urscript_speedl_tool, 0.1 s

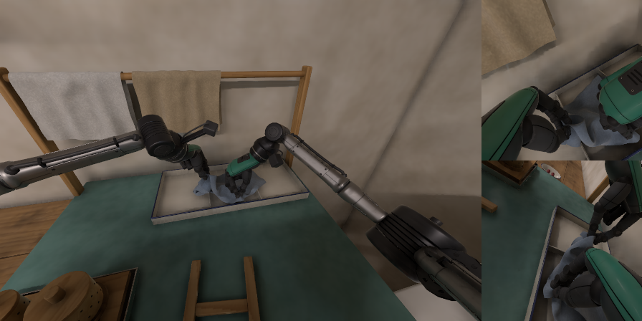R -2 383 401, 0 100 -5, -100 0 2, 0, tips 14 40 125, 24 49 125, 6 52 126, -10 43 56, -22 42 51. L -107 323 414, 27 96 5, 14 1 -99, 0, tips 16 -41 123, 24 -53 125, 6 -53 124, -10 -43 56, -22 -42 51. Base. Head -6 26. Camera 424, 1 55 84, 100 -1 0

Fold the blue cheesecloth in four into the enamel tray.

speedl(in_tool([-0.003, -0.014, -0.057, -0.01, 0.09, 0.25]), a=5) # right
rq_move(255) # right
set_thumb([0.000, 0.000, 0.000]) # right
set_index([0.000, 0.000, 0.000]) # right
set_middle([0.000, 0.000, 0.000]) # right
set_ring([0.000, 0.000, 0.000]) # right
set_little([0.000, 0.000, 0.000]) # right
speedl(in_tool([0.005, 0.005, -0.024, 0.00, 0.00, 0.00]), a=5) # left
rq_move(255) # left
set_thumb([0.000, 0.000, 0.000]) # left
set_index([0.000, 0.000, 0.000]) # left
set_middle([0.000, 0.000, 0.000]) # left
set_ring([0.000, 0.000, 0.000]) # left
set_little([0.000, 0.000, 0.000]) # left
set_base([0.000, 0.000, 0.00])
set_head([0.00, 0.00])
